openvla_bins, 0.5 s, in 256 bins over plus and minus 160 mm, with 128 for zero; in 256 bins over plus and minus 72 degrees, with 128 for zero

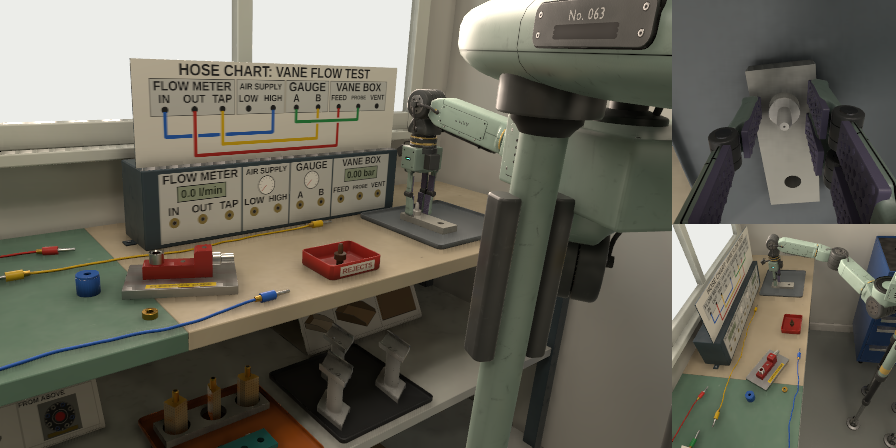R 198 -43 1351, -5 95 30, 85 -11 51, 34. Base. Camera 392, 5 -95 -30

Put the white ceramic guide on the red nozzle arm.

128 128 128 128 128 128 37 128 128 128
